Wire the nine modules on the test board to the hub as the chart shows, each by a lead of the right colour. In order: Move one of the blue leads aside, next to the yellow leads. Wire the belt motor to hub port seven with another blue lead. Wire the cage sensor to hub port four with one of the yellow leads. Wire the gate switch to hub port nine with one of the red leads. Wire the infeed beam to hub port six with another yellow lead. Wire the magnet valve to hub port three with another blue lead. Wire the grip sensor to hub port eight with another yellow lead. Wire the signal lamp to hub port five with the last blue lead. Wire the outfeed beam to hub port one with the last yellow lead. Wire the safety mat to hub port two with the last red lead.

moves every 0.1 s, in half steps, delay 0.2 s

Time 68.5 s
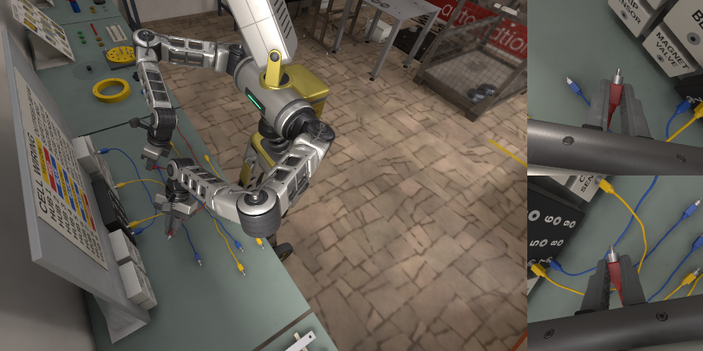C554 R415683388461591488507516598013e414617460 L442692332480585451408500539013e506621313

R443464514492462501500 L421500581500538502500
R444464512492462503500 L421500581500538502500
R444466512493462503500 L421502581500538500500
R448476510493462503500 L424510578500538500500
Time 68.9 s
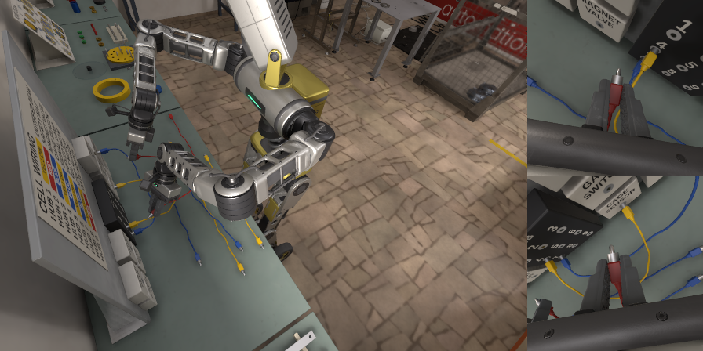C554 R402675391466590472480522595013e414616476 L425692350466584458422500563013e493622323

R450492507494464501500 L429522570502536502500
R457526502496472501500e500516514 L435548555502528502500
R464554495498480502500 L444572536500520500500
R475578490 L459588516
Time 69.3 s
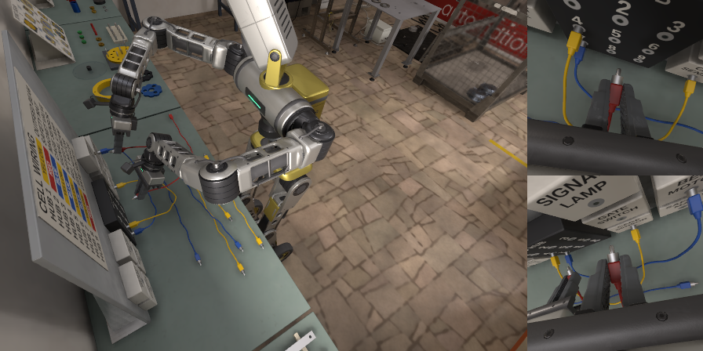C554 R391672393474588460455526585013e415618486 L409696366456584469442500581013e483626335

R486586488 L474590500
R494570489 L487572492500500502500
R497544492 L495546491
R499520496 L499520494
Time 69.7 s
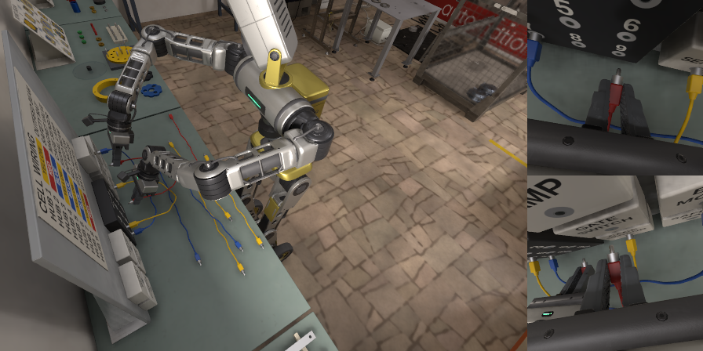C554 R386689391476587458449526582013e413625484 L400714369455585472447500585013e478637344

L500506498
hold
hold
R495498495 L491502493
R487498490 L484502487
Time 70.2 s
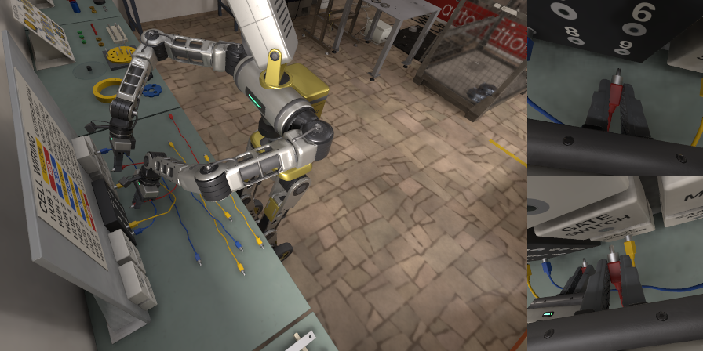C554 R386693390476587458449526582013e413627482 L400718369454584472447500585013e478641346

R483498489 L482500487
R485500490 L483500489
R485500490 L485500492
R485500492 L487500492
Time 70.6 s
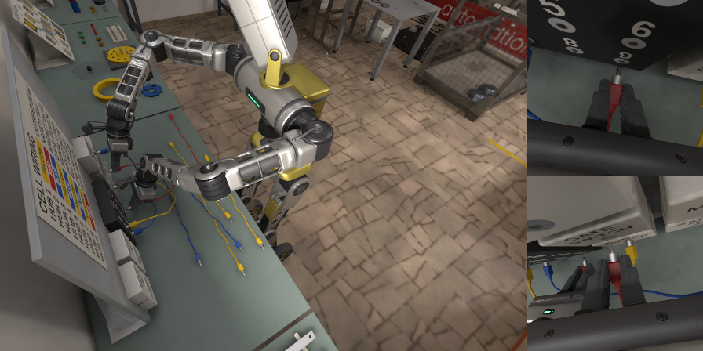C554 R384692388476587458450526582013e413627480 L397718367454584471447500585013e478642347

R485500492498500502500 L485502490
R481500489498500502500 L482502487500500500500
R479498489 L480502485
R478500487 L478502485
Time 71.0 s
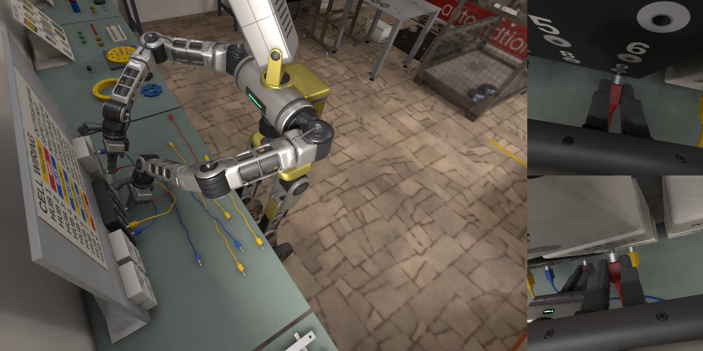C554 R382692387476587458449526582013e412628478 L395718366455585472447500585013e477643349

R478500487 L480502485
hold
hold
R491500495 L491502493
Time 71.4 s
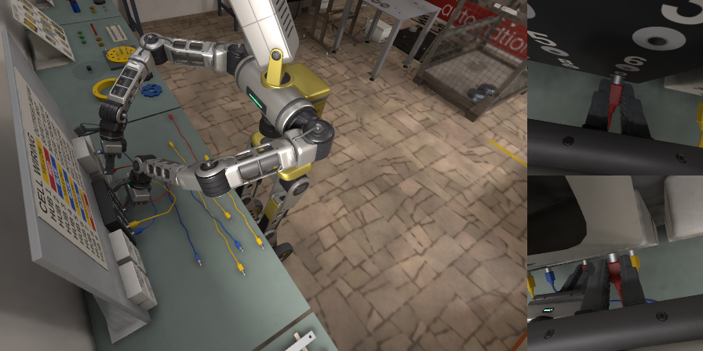C554 R381692386477588458449526582013e412628476 L394718365456585472447500585013e477643350

R498500500497500504512 L498502498499500504512
R500500500 L500502498
hold
R500500500
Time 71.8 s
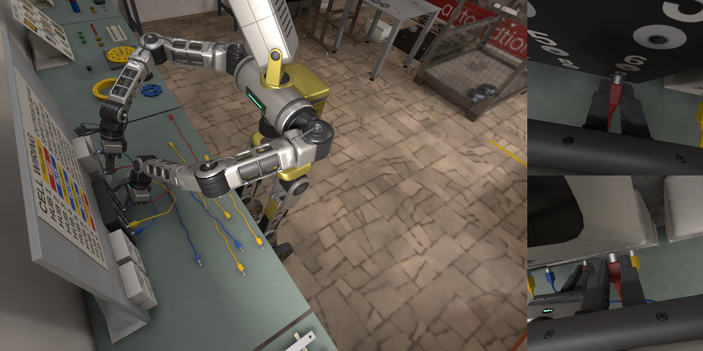C554 R381692386476587458449526582013e412628477 L394718365455585472447500585013e477643349

hold
hold
R502498502 L502498500
R505486507 L507486505
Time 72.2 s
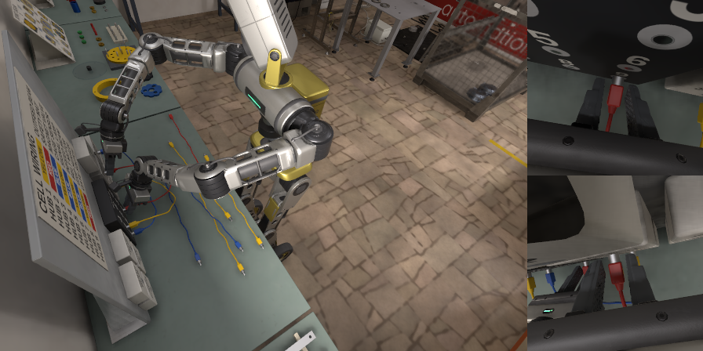C554 R380692386476587457449526582025e412628478 L394718364454584472447500585025e477643349

R506474513 L513474508
R508464515 L515464506
R508458517500502500500 L518454505
R509442524502506500500e506470525 L530434502500494498500
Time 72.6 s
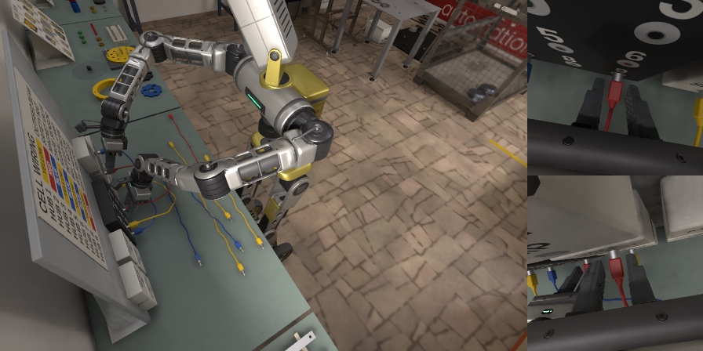C554 R381689388476587457449526582025e413627480 L395715365454584472447500585025e478641347

R511428536502512500500e511460536 L544416502500486498500
R515430551504520501500 L561410499500476500500
R515444561506526501500 L571418496500468500500
R515466563508530501500 L578438493500464498500
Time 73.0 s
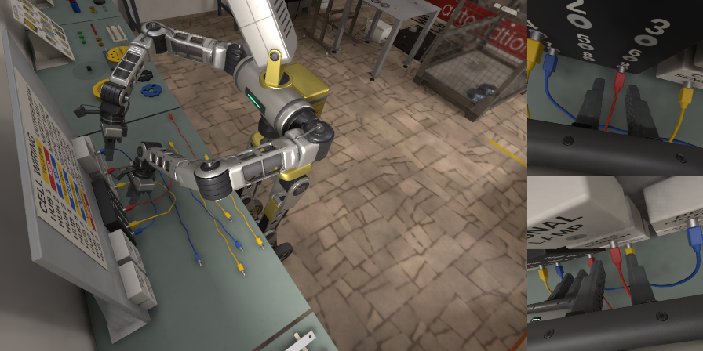C554 R383677393473587459453525584025e414621486 L402701366456585470443500582025e480631341

R515492565508532501500 L580460490500462498500
R515518563508534501500 L579488487500460498500
R514538559506534501500 L574508489500460498500
R514548553506532501500 L572520488500460498500
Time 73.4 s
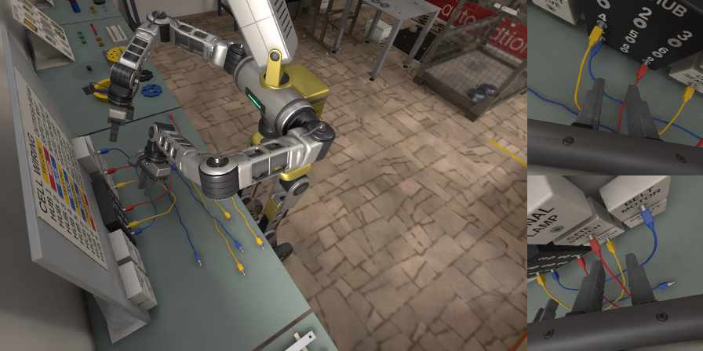C554 R386669407464588470472521594025e417617495 L418687365464584460425499566025e484621335

R516552553508532501500 L570526490500460498500
R519550551508532501500 L568526492500460500500
R519550549508532501500 L566526494498462500500
R521550548506532501500e500510502 L565528496498462498500
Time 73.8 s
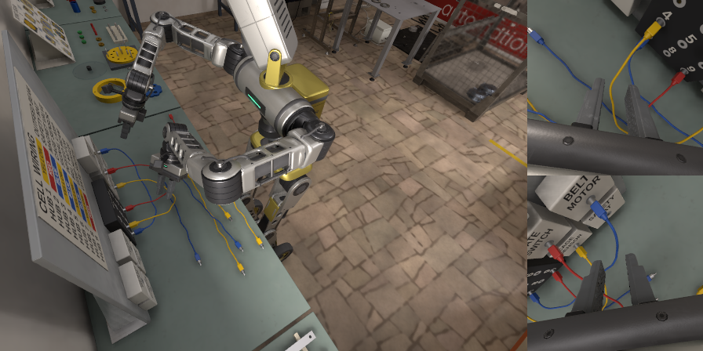C554 R390679419458589484496516599025e418619499 L434690363478585452409500541025e485622332

R523550548506534501500 L565528497500462498500
R524548546508534501500 L563528499500462500500e503514494
R526548542508532501500 L563528501500460500500e497498504
R528546541508532501500 L560530505500460498500e498504502
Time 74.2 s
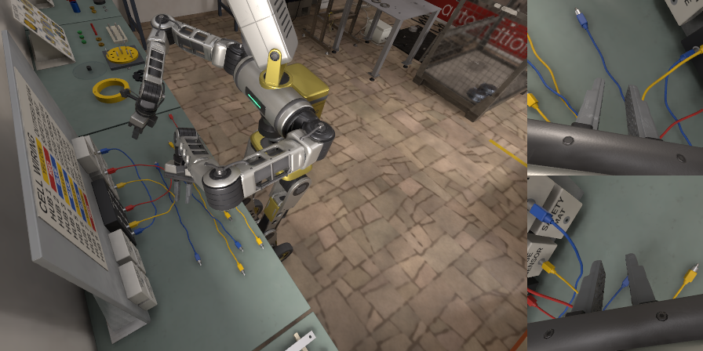C554 R394689430455589499520511597025e419622500 L448696362493585447401500513025e486627331

R528546541506532501500 L560530507500462498500
R531544539506532501500 L558530507500462500500e503522496
R533544537508532501500 L555532508500462500500e498504502
R535542536508532501500 L555532512500462500500
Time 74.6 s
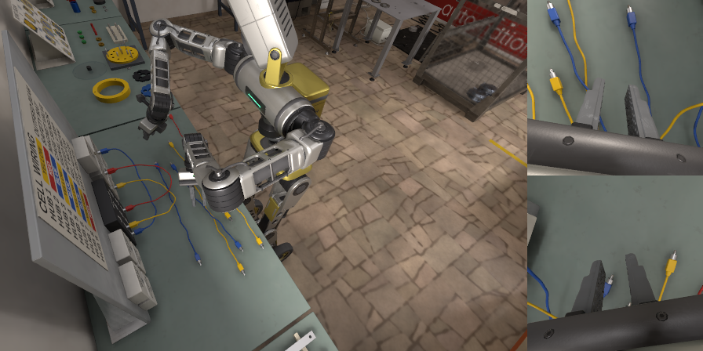C554 R400700439455588515543506590025e417626498 L462703363509585447401500484025e486629331

R535540534506534501500 L553532514500462500500
R538542532506534501500 L550536516502462500500
R538542528508530501500 L546536517502464500500
R531534521506524501500 L536530515500472498500
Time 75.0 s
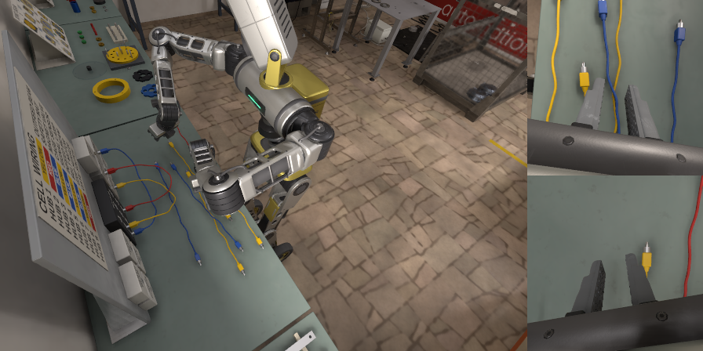C554 R407709447460587530564503577025e416632495 L474710365523585452410500457025e486633331

R522522515504516501500 L525522510500480498500
R511510508502508500500 L513510506500490500500
hold
L500500500
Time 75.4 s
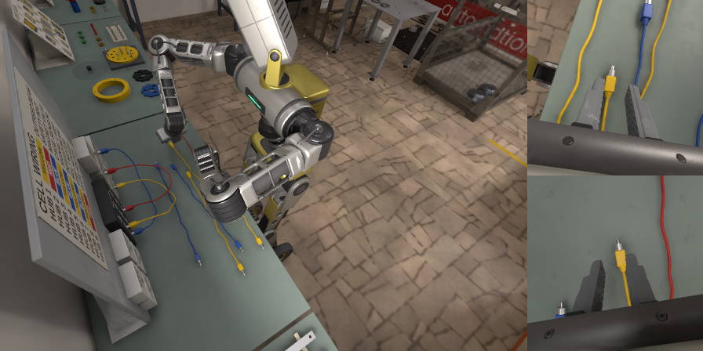C554 R414716452466585540577500564025e415637492 L482716368533585458421500438025e488639330

hold
R498504502 L500504498
R490522513498502500500 L506522489
R483542522 L511542481
R487546516 L510546485
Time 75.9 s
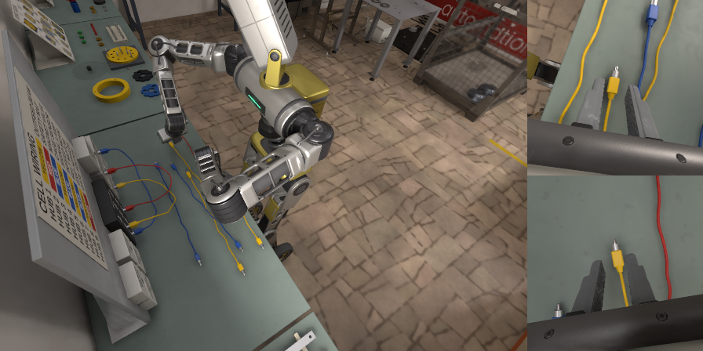C554 R414717452466585541578500563025e415637491 L482717368533585459422500437025e488640330

R495538505 L505540495
R500526500500500500500e498508488 L500528500
R500518500e497502492 L498516502
L500508502
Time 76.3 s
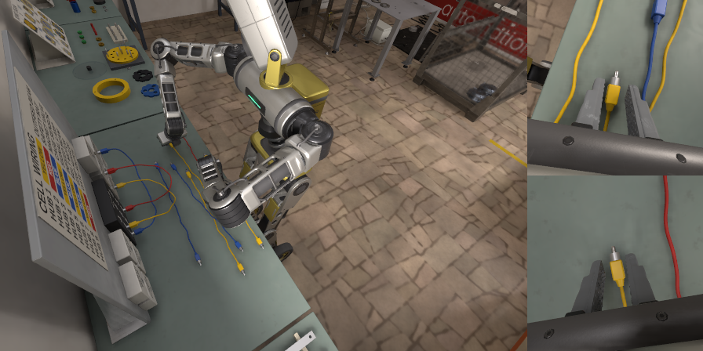C554 R412726455467585541578500562025e416641493 L484726365534585459422500437025e489644329

hold
hold
R500500500500500500475 L500498500500500500475
hold
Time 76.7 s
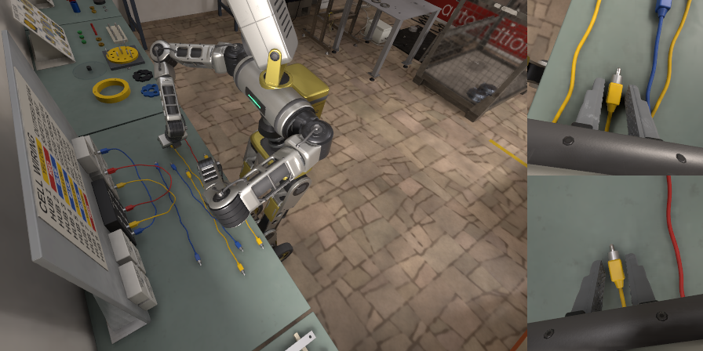C554 R412728455467585541578500562025e416641491 L484728366533585459422500437025e489646330

hold
hold
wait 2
R502488500 L500488500
R502470498 L498472502
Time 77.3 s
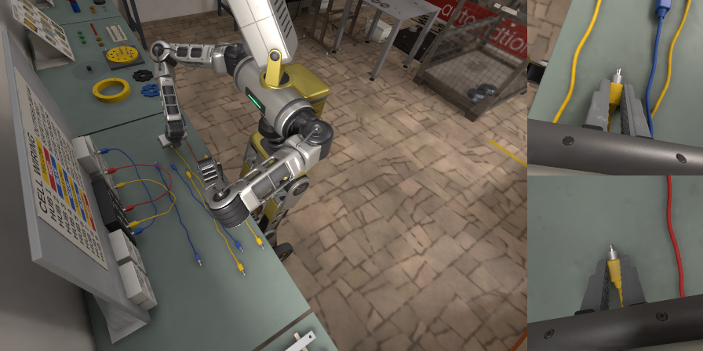C554 R412728455467585541578500562013e416641491 L484728366533585459422500437013e489646330

R503444496 L497446504
R503422492 L496422501
R502404486 L492404497
R499396480500498500500 L489396490500504500500e506428485
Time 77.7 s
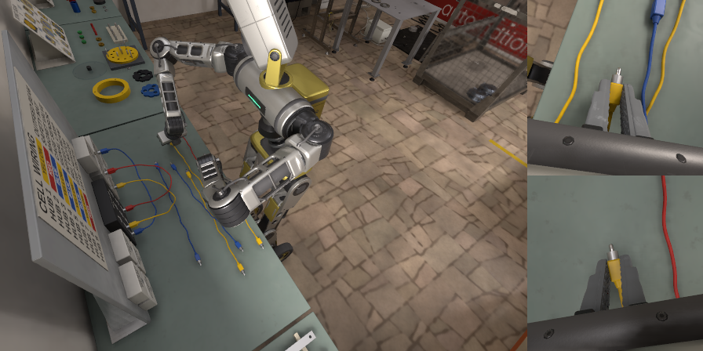C554 R412721455467585541578500562013e416638493 L484721366533585459422500437013e489642329

R496396469502488500500 L485394482500514500500e507400491
R495398463502480500500 L481394475500524498500e513396496
R492400456500476500500 L478396470498528498500e523396497
R491400450500476500500e498438475 L475398466498528500500e532394501
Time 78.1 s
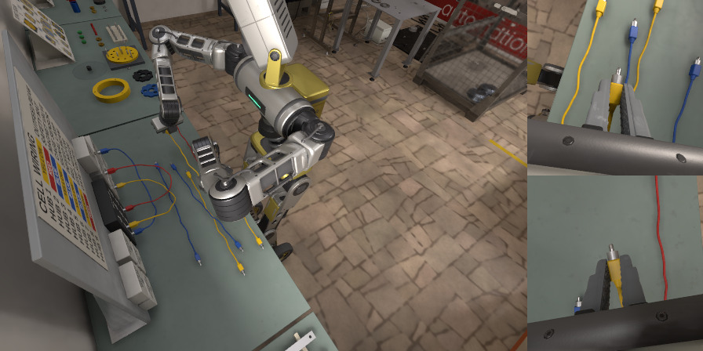C554 R412700450465585539576501565013e416629495 L481699364530585458419500441013e491625326

R492402446502476500500e503416466 L475398464500528500500e542400500
R492404446502476500500e509414467 L473400462500528500500e548434487
R492406444500474500500e514422472 L472402459500530500500
R493410440500472500500e516430472 L470406459498532500500
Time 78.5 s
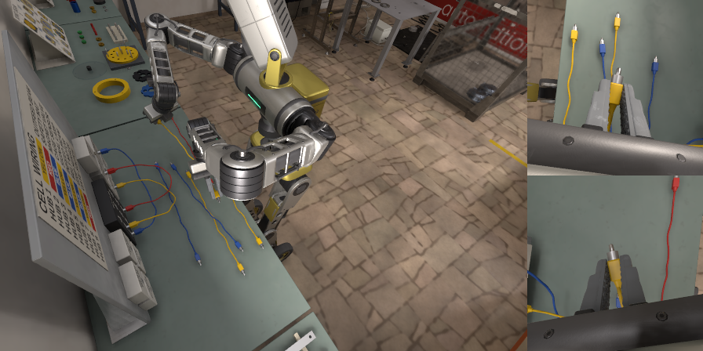C554 R411678440459585533562500578013e416615490 L476677357521585452408500460013e498603325

R493430438500470500500e513450470 L470422457498536500500
R493456436500468500500 L471446453498538500500
R493490436500468500500 L475480450500538500500
R493518440500468502500 L477510450500538500500
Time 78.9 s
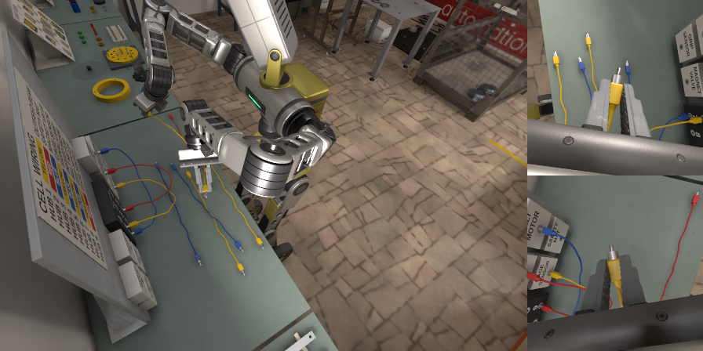C554 R409659427453585524545500589013e419601484 L470657348509585448401500483013e509595321

R495538441498466502500 L479530450498538500500
R496550443498466500500 L479540452498538500500
R498554443500468500500 L478542454500538500500
R498552443500468500500 L478542454500538502500
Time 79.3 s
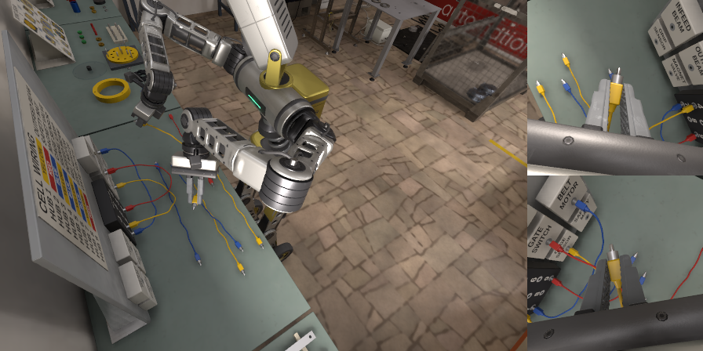C554 R408661414448585511522500598013e418601476 L465657337494585447401500512013e517598315

R498552443498468500500 L480542455500538502500
R500552443498466500500 L480540455500538500500
R501552441500466502500 L478540454500540500500
R501552441500468502500 L478542454500540500500
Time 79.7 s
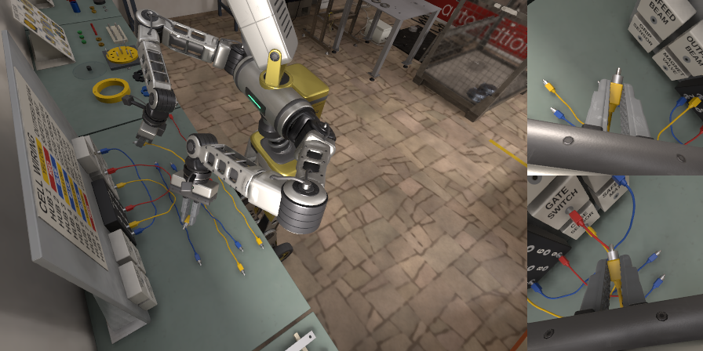C554 R408673401447585498497500600013e416607469 L460666327479584451408500540013e526606308

R501554439498468500500 L476540456500538500500
R497554437498466500500 L472542455500538500500
R487558435500466500500 L463546452500538502500e519524493
R480564432500468500500 L455552449500536502500e507520495
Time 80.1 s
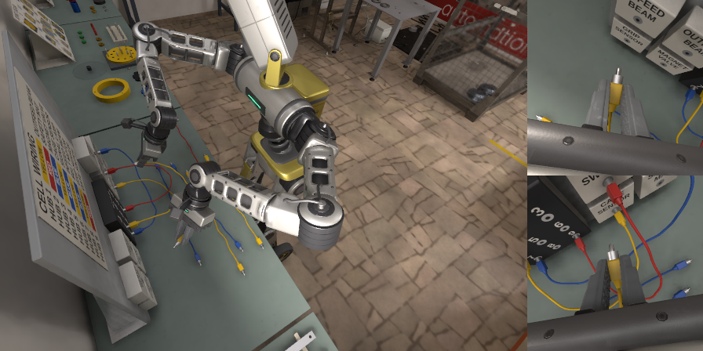C554 R408684388449584485473500596013e414613461 L455675317466585459424500565013e535613304

R473564435500474500500 L452554453500530500500
R470560445498480500500 L453552461500524500500
R473544462 L464538472
R483526479 L476524482
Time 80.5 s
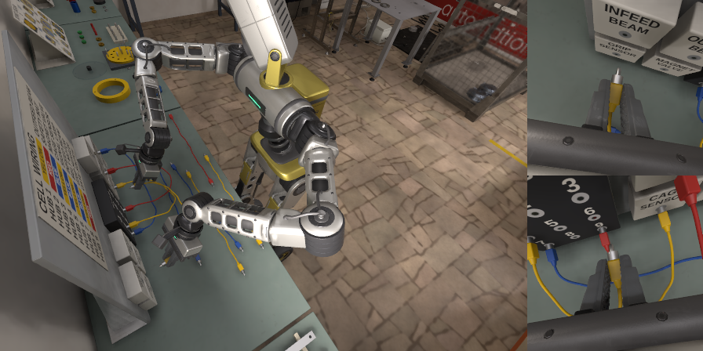C554 R404698374453585474452500587013e415622453 L446686306456585469443500582013e536618303

R491510491
L498502500
hold
hold
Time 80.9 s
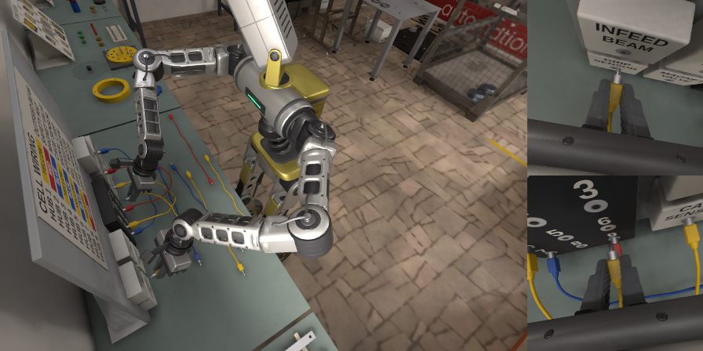C554 R400705368455584471448501585013e415627449 L441692302454584472447500585013e532621303

R492500497502500502500 L493498495
R483500491 L483498491500502500500
R481502489 L481498491
R483500489 L483498489
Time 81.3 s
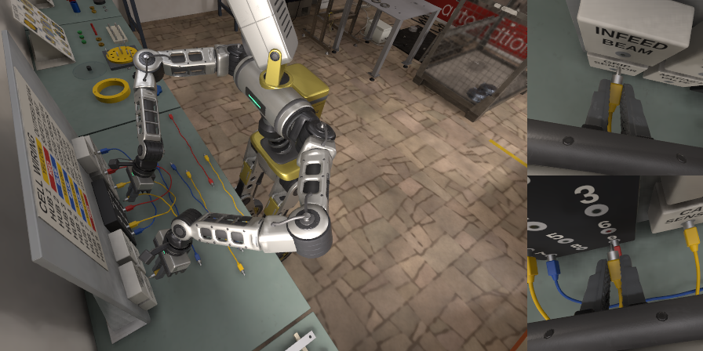C554 R399705368454584472448500585013e416627448 L440692301454584472447500585013e532621303

R485498492 L485498492
R485500492 L487500492
R485500492 L485498492
R481500489 L481500489
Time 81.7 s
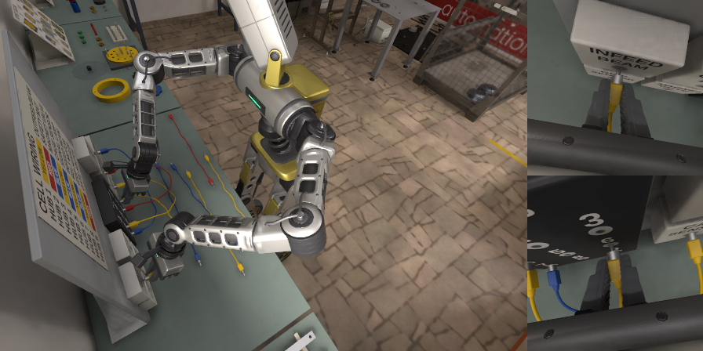C554 R396705366454584472448500585013e416628446 L437692299455585472448500585013e529621304

R478500487 L480500487
R476500486 L478500487
L478500487
R483500489
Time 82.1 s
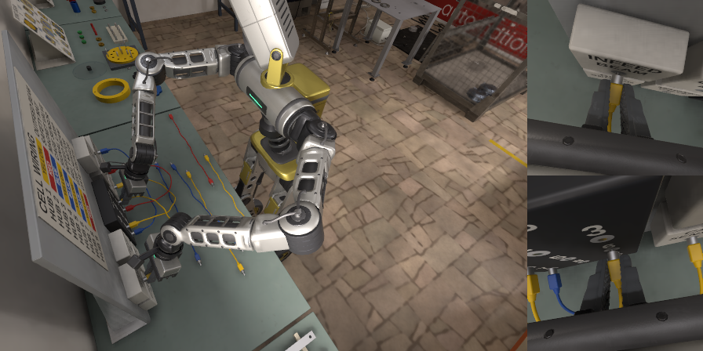C554 R394705365455585473448500585013e417628445 L435692299455585473448500585013e527621305

hold
hold
R491500495 L491500495
R498500500497498504512 L496500497499500504512
R500500500 L498500500
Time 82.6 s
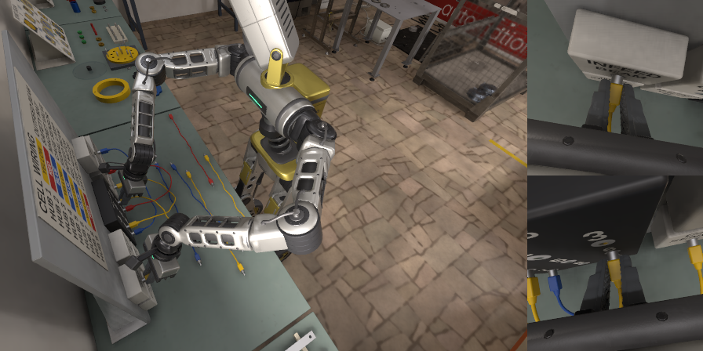C554 R394705365455585473448499585013e417629445 L435692298456585473448500585013e526621305

hold
R502500500500500500500
R502498500 L502496500
R507486505 L508486503
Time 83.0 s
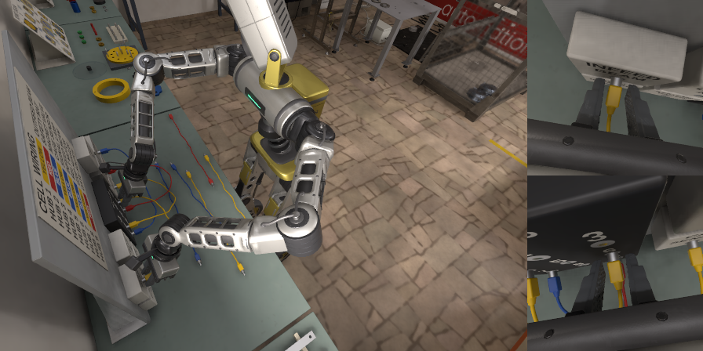C554 R394705365454584472447499585025e416628446 L434692298454585472448500585025e527621304

R513474508 L513476508
R519462511 L513470508
R526456516 L509470505
R534438527 L509464505
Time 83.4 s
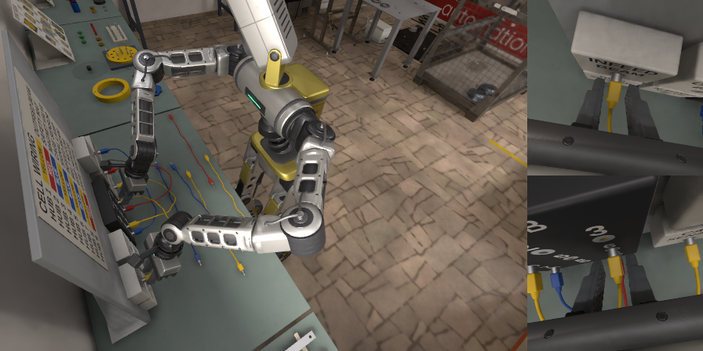C554 R396702365454584472447500585025e416626447 L436689299454584472448500585025e529620304

R545424539500502500500 L513456508500498500500e516478500
R549418550498510500500 L518456513500490500500e514474502
R550420558496518499500 L524462516500482500500
R549426566496524499500 L526468516502478502500
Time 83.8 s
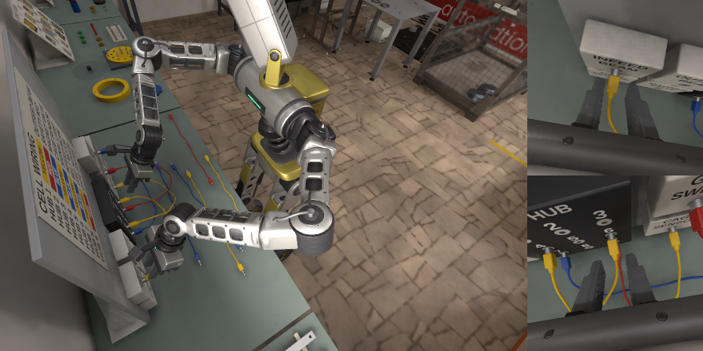C554 R403689371454584472448500585025e415618453 L438681300454584472447499585025e533617304

R548430572496526499500 L528472518502476502500
R547434576496528499500 L531478523502472502500
R547442580496530499500 L532484527502470502500
R539466581494534499500 L538498530502468502500
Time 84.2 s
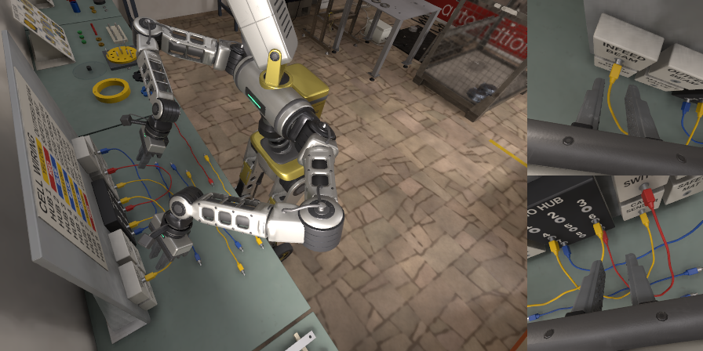C554 R414672385450583476461503592025e416608463 L444674304458584466435498576025e535613304

R527492577494538499500e506484529 L541512534502466502500
R512530569494538499500 L545534539502462502500
R497560560494538501500 L545552539501462504500
R490578553494538501500 L544562541501462504500
